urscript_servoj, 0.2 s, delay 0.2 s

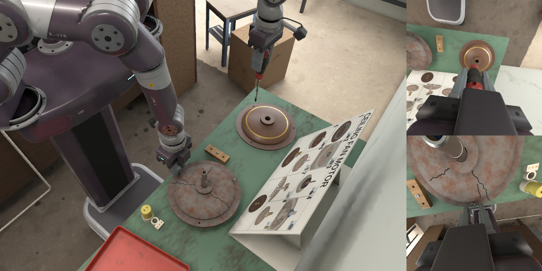R joints -41 38 50 83 2 9 39, 313 35 72, -1 0 -100, 1 -100 0, 22. L joints 31 12 33 101 0 33 146, 362 370 271, 0 0 -100, 5 100 0, 33. Torso joints 857. Base. Camera 676 -288 865, -38 47 -80, 78 63 0
servoj([-0.7195, 0.6623, 0.8720, 1.4423, 0.0273, 0.1658, 0.6776]) # right
rq_move(195) # right
servoj([0.5417, 0.2125, 0.5838, 1.7606, 0.0044, 0.5835, 2.5416]) # left
rq_move(165) # left
set_torso([0.857])
set_base([0.000, 0.000, 0.0000])

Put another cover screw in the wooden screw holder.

servoj([-0.7200, 0.6780, 0.8726, 1.4315, 0.0236, 0.1608, 0.6805]) # right
rq_move(206) # right
rq_move(192) # left
